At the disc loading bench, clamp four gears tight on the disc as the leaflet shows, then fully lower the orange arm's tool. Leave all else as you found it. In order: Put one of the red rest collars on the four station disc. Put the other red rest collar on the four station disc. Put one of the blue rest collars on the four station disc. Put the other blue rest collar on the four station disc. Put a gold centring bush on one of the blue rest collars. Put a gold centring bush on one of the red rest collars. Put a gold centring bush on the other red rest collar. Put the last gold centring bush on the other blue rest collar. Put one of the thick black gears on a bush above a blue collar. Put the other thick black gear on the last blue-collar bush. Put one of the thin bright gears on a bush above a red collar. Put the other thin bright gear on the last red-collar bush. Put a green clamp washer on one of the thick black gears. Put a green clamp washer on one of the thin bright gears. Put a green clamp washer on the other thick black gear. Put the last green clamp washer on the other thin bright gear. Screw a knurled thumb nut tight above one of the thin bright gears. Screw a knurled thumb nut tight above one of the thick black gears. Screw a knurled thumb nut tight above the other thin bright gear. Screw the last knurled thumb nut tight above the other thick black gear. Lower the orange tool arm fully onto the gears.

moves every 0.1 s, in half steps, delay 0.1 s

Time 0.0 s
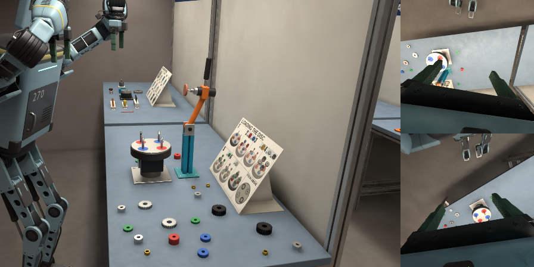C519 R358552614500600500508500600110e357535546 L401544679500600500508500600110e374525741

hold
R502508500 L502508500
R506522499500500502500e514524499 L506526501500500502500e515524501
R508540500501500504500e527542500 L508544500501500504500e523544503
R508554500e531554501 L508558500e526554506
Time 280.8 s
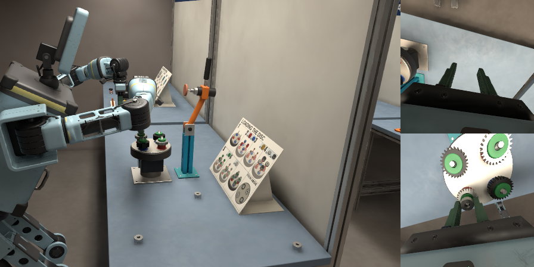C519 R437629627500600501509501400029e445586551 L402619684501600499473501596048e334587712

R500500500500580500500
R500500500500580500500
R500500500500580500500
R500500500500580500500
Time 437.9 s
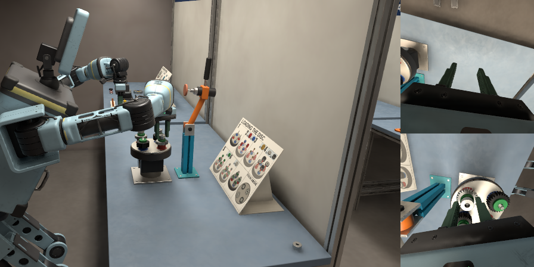C519 R463629613500600500424500435038e450582537 L402619684501600499473501596048e334588712

R500500500500396500500
R500500500500392500500
R500500500500390498500
R500500500500390498500
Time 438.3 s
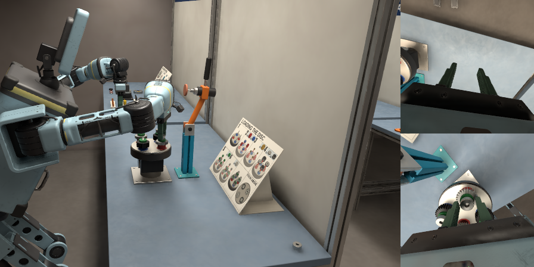C519 R463629613500600500491500400038e450584537 L402619684501600499473501596048e334588712

R500500500500390500500
R500500500500390500500
R500500500500390500500
R500500500500390500500
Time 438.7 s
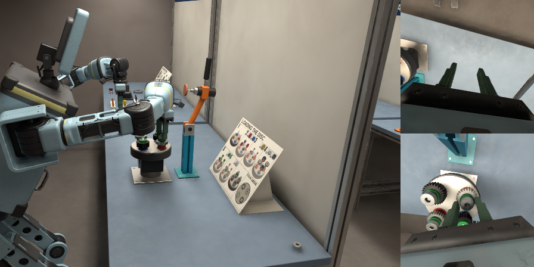C519 R462629613500600500567500426038e451586537 L402619684501600499473501596048e334588712

R500500500500392500500
R500500500500392500500
R500500500500392500500
R500500500500392500500
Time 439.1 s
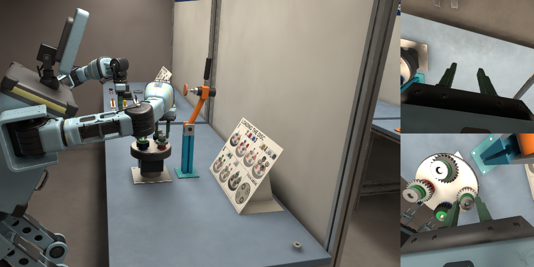C519 R463629613500600500600500498038e451587538 L402619684501600499473501596048e334588712

R500502500500390500500
R500502500500390500500
R500500500500392500500e500498500
R500498500500392500500
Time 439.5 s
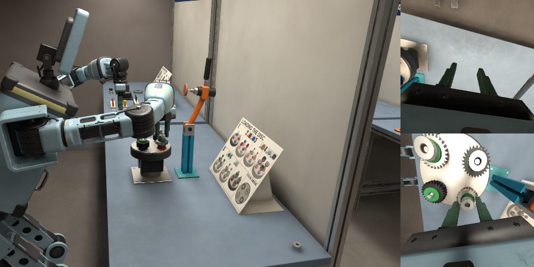C519 R463629613500600500570500571038e451588538 L402619684501600499473501596048e334588712

R500500500500392500500
R500500500500390500500
R502500500500390500500
R500500500500390500500
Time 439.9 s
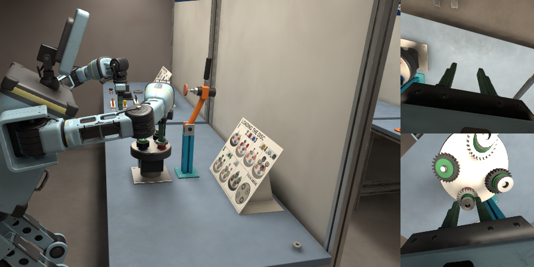C519 R463629613500600500496500600038e451589538 L402619684501600499473501596048e334588712

R500500498500392500500
R500500498500396500500
R500500500500402500500
R500500502500420500500
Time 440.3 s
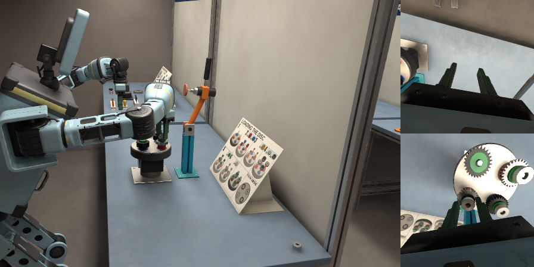C519 R463629613500600500427500568038e451590538 L402619684501600499473501596048e334588712

R500500502500440500500
R500500500500464500500
hold
R500500500
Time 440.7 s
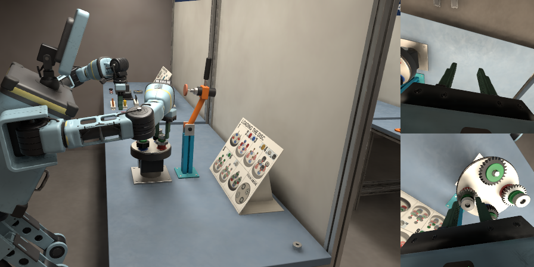C519 R463629613500600500406500535038e451590538 L402619684501600499473501596048e334588712

R500500500500500500462
hold
hold
hold
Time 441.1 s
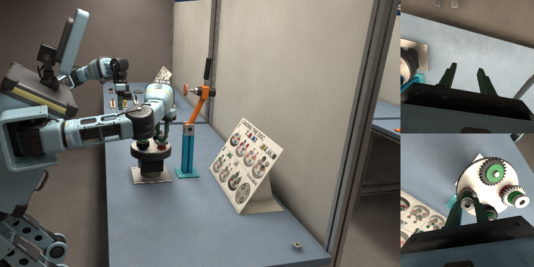C519 R462629613500600500406500535029e451590538 L402619684501600499473501596048e334588712

hold
R502500500500514500500
R502500500500532500500
R502500500500556500500
R502500500500576500500
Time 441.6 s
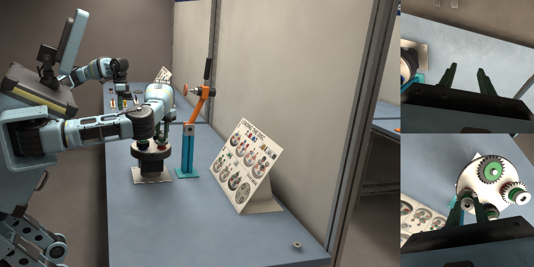C519 R462629613500600500411500545029e451590538 L402619684501600499473501596048e334588712

R502500500500590500500e500490498
R502500500500600500500
R502500500500604500500
R502500500500604500500
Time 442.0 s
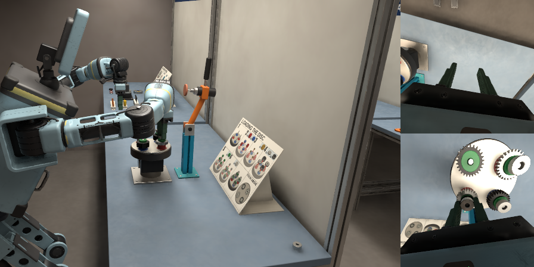C519 R462629613500600500455500589029e451589538 L402619684501600499473501596048e334588712

R502500500500604500500
R502500500500606500500
R502500500500606500500
R504500499500604500500
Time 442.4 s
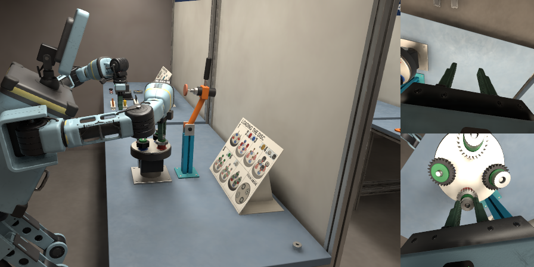C519 R462629613500600500530500595029e451588538 L402619684501600499473501596048e334588712

R503500497500604500500
R501500498500606500500
R501500498500606500500
R501500498500606500500
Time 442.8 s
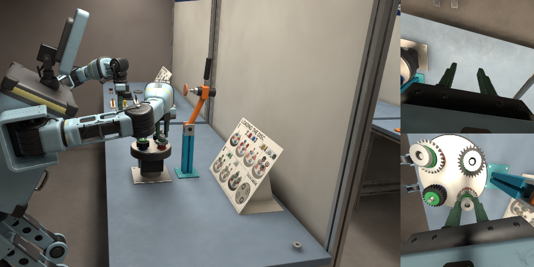C519 R462629613500600500588500547029e451588538 L402619684501600499473501596048e334588712

R501500498500606500500
R499500496500604500500e500490498
R499500496500586500500
R500500498500558500500
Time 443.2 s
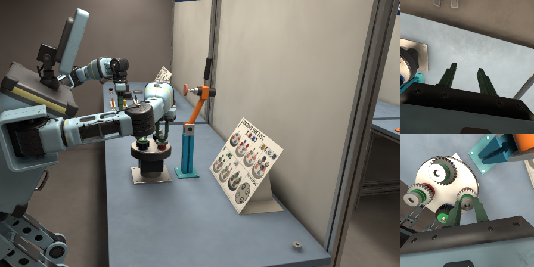C519 R463629613501600500596500472029e451587537 L402619684501600499473501596048e334588712

R500500498500542502500
R500500498500538500500
R500500500500488500500
hold
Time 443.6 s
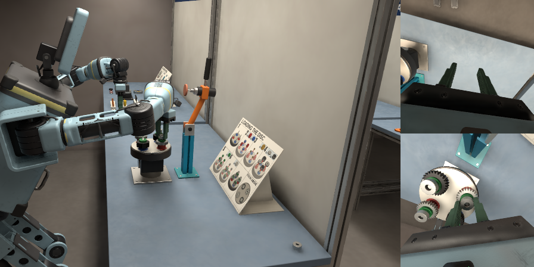C519 R462629613500600501580500440029e451586537 L402619684501600499473501596048e334587712

hold
hold
hold
R500500500500504500500
R500500500500512500500
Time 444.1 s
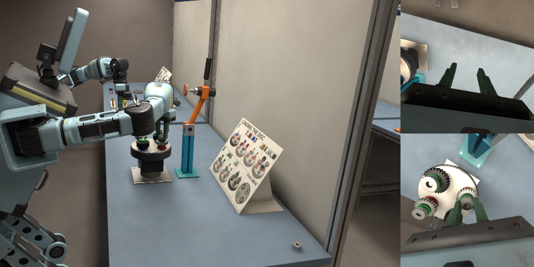C519 R462629613500600501586500449029e451586537 L402619684501600499473501596048e334587712

R500500500500522500500
R500500500500528500500
R500500500500530500500
R500500502500530500500
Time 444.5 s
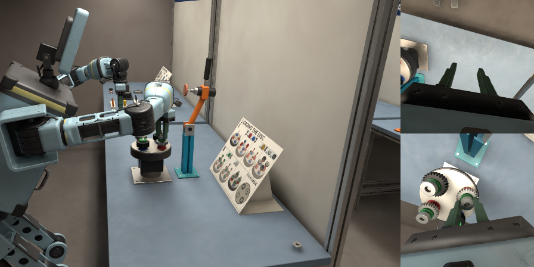C519 R462629613500600500578500437029e451586537 L402619684501600499473501596048e334587712

R500500502500530500500
R500500500500530500500
R500500500500530500500
R502500500500530500500
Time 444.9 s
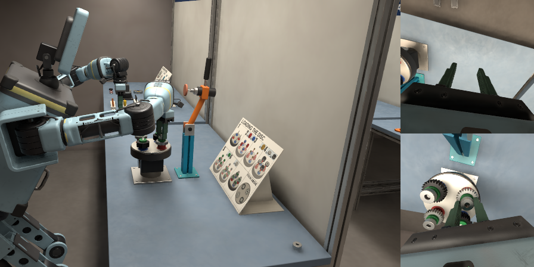C519 R462629613500600500563500423029e451586537 L402619684501600499473501596048e334587712

R502500500500530500500
R500500500500526500500
R500500500500522500500
R500500500500516500500
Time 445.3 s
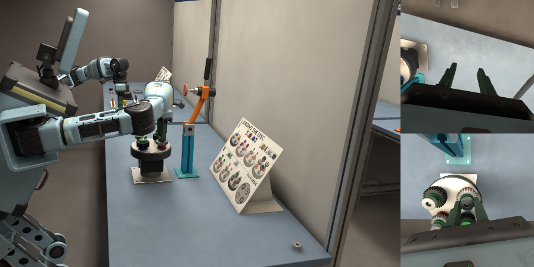C519 R462629613500600500547500412029e451586537 L402619684501600499473501596048e334587712

hold
R500500500500504500500
hold
hold
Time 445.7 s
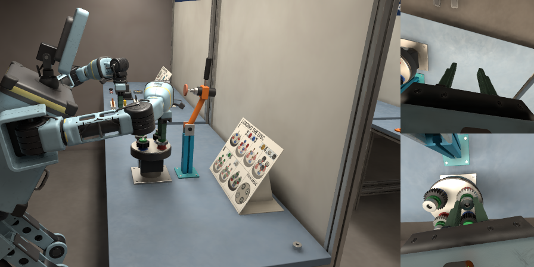C519 R462629613500600500542500409029e451586537 L402619684501600499473501596048e334587712

R500500500500500500515
hold
hold
hold
R500500500500498500500
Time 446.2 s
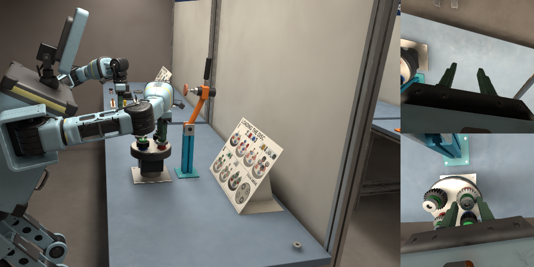C519 R462629613500600500542500409044e451586537 L402619684501600499473501596048e334587712

R500500498500484500500
R500500498500464500500
R500500500500440500500
R500500502500422500500
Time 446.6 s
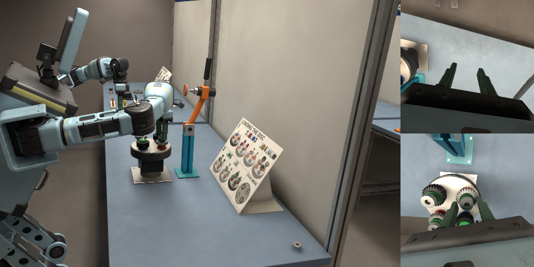C519 R462629613500600500558500419044e451586537 L402619684501600499473501596048e334587712

R500500500500410500500
R500500500500402498500
R500500500500400498500
R500500500500400500500
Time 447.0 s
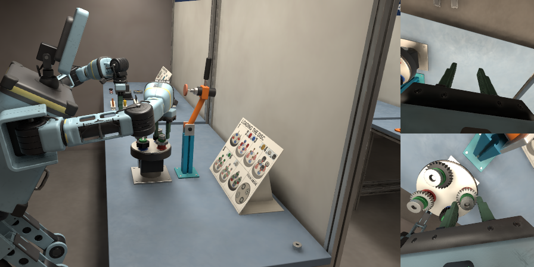C519 R462629613501600501597499475044e451587537 L402619684501600499473501596048e334587712

R500500500500400500500
R500500500500400500500
R500500500498406499500
R500500500500414498500
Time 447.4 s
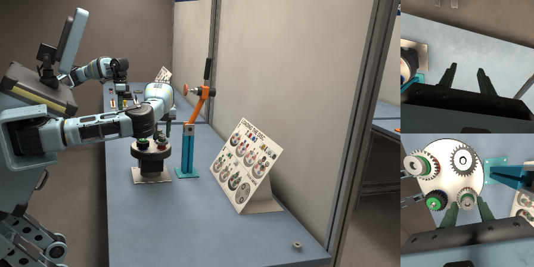C519 R462629613500600501588499547044e451588537 L402619684501600499473501596048e334587712

R500500500500430500500
R500500500500452500500
R500492500500474500500
R498484500500490500500
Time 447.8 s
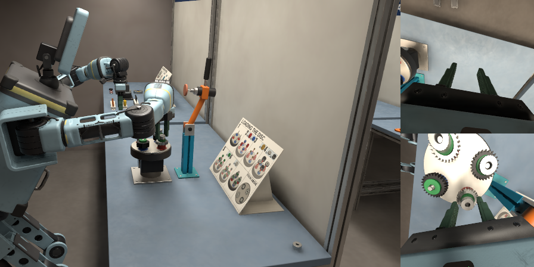C519 R462629613501600501559499581044e451589537 L402619684501600499473501596048e334587712

R499474504500494500500
R500468508498494500500
R495476524498492500500
R488490538500490500500
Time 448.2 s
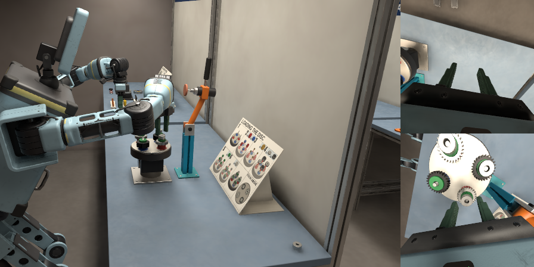C519 R462623614500600500554499584044e450586539 L402619684501600500473501596048e334587712

R486496546500488500500
R489498548500490500500
R488498546500490500500
R490500544500490500500
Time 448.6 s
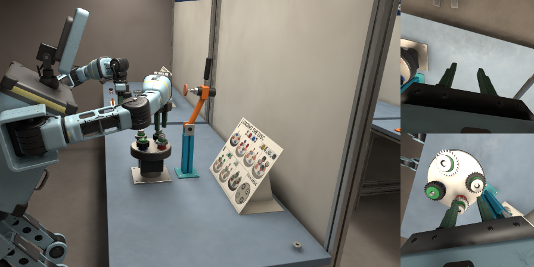C519 R460623624500600500547500588044e446584549 L402619684501600500473501596048e334587712

R491502539500492500500
R491506533500494500500
R494510520
R498514509
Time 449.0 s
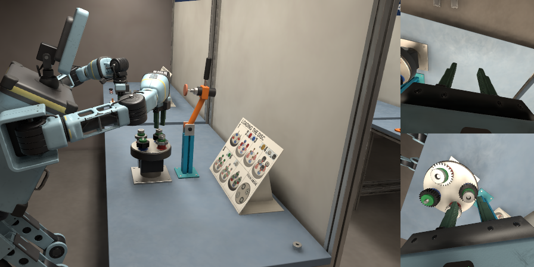C519 R458623632500600500542500591044e441584558 L402619684501600499473501596048e334587712

R500510502
hold
hold
R498506500500500500503
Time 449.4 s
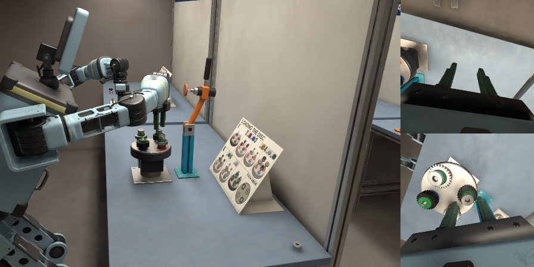C519 R458625632500600500542500591044e441585559 L402619684501600499473501596048e334587712

R498512500
R498518500500500500495
R500518500
R500516500
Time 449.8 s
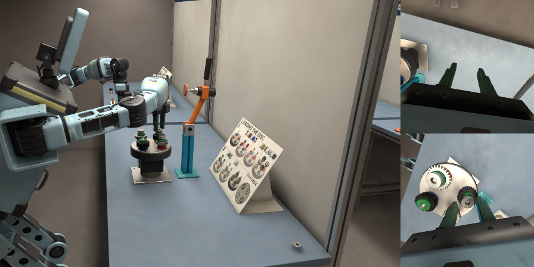C519 R457628633500600500542500591042e441586559 L402619684501600499473501596048e334587712

R500510500
R500506502
hold
R500500500
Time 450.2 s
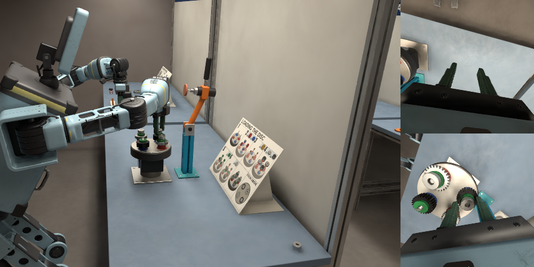C519 R457630633500600500542500591042e441588558 L402619684501600499473501596048e334587712

R500498500500500500494
hold
R500500500
hold
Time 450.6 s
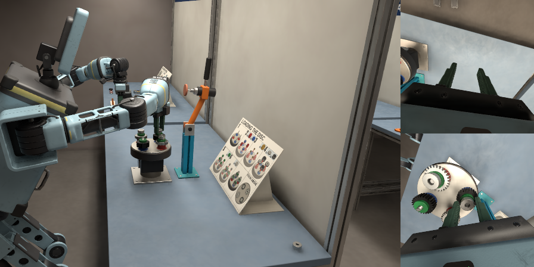C519 R457629633500600500542500591036e441587559 L402619684501600499473501596048e334587712

R500500500500500500464
hold
hold
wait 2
R500500500500506500500
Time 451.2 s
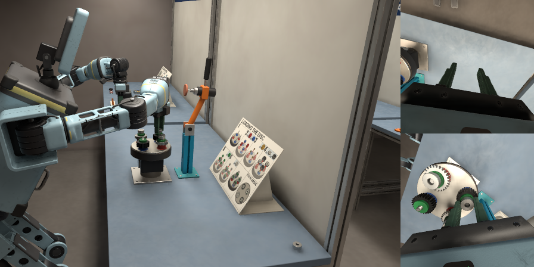C519 R457629633500600500542500591029e441588559 L402619684501600499473501596048e334587712

R500500498500512500500
R500500498500518500500
R500500498500522500500
R500500498500526500500
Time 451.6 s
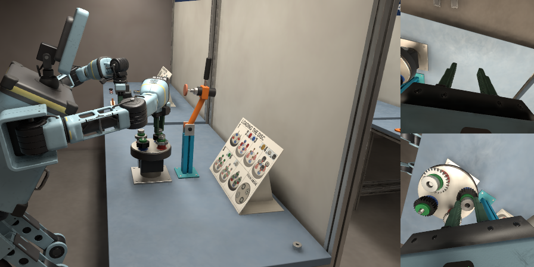C519 R457629633500600500550500586029e441588558 L402619684501600499473501596048e334587712

R500500498500530500500
R500500498500532500500
R500500498500532500500
R500500498498528500500
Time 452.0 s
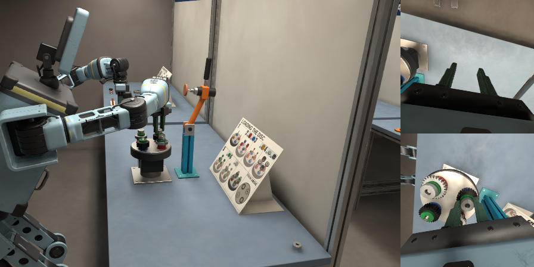C519 R457629633500600501566500575029e442588558 L402619684501600499473501596048e334587712

R500500498498526500500
R500500498500524500500
R500500498500522500500
R500500498500520500500
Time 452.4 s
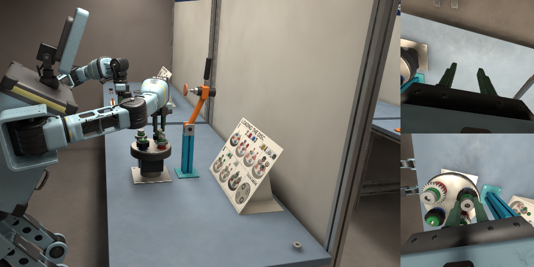C519 R457629633500600501578500562029e441587558 L402619684501600499473501596048e334587712

R500500498498516500500
R500500498498514500500
R500500498500512500500
R500500498500510500500
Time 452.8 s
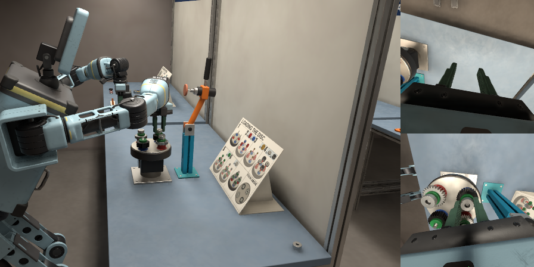C519 R457629633500600500584500554029e441587558 L402619684501600499473501596048e334587712

hold
hold
R500500498500502500515
hold
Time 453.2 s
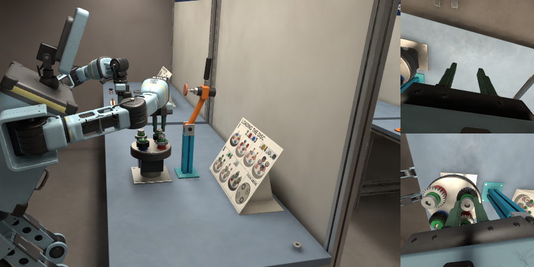C519 R457629633500600500585500552029e442587558 L402619684501600499473501596048e334587712

hold
hold
R498498500
R498484500
R499468496
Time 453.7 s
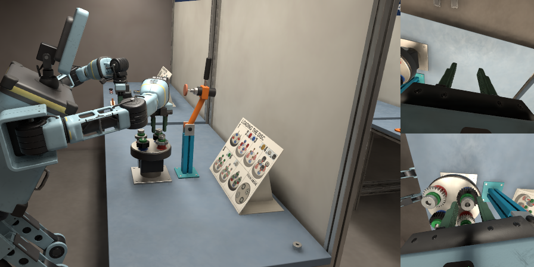C519 R457629633500600500585500552044e442587558 L402619684501600499473501596048e334587712

R505456478
R513454458500498500500
R521468433500496500500 L498500500
R524488416498494500500 L495500503
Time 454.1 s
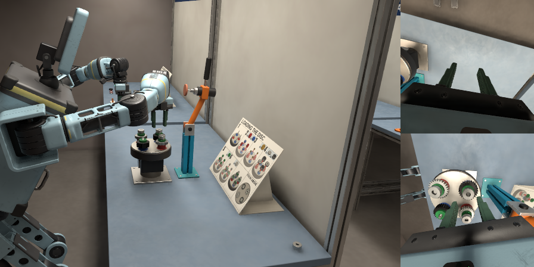C519 R458621628500600501585499552044e443583554 L402619684501600499473501596048e334587712

R527500412498494500500e537500411 L489500507
R529504413500492500500e529490411 L486500509e490500500
R530506411500492500500e522486409 L484500512
R530506409499494502500 L482500512
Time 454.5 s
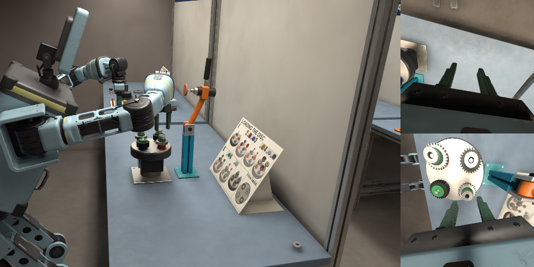C519 R464620610501600500582499557044e450582535 L400619686501600499473501596048e331588712

R528506409499494502500 L482500512
R529506411500494500500 L485500514
R529510413500494500500 L485500514
R529514413498494500500 L482500512
